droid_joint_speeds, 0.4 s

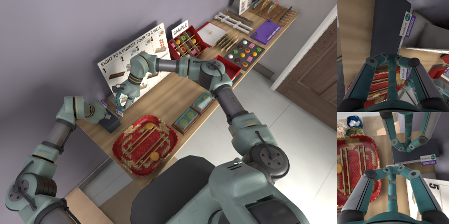R joints 86 29 -91 72 -85 77 -139, 593 -62 132, -4 57 -82, 89 -35 -29, 0, tips 0 -6 145, 4 4 145, -8 3 147. L joints 79 20 -80 76 -122 79 0, 631 13 100, 23 -39 -89, 80 -45 40, 0, tips 0 5 147, 6 -2 146, -3 -4 147. Torso joints 300. Base. Camera 109 100 873, 38 -37 -85, -63 -77 5

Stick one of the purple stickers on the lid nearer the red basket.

[0.01, 0.00, 0.00, 0.01, 0.00, 0.00, 0.01, 0.88, 0.000, 0.000, 0.000, 0.000, 0.000, 0.000, 0.000, 0.000, 0.000, 0.00, 0.01, 0.00, 0.01, 0.00, 0.00, 0.00, 0.72, 0.000, 0.000, 0.000, 0.000, 0.000, 0.000, 0.000, 0.000, 0.000, 0.000, 0.000, 0.000, 0.000]
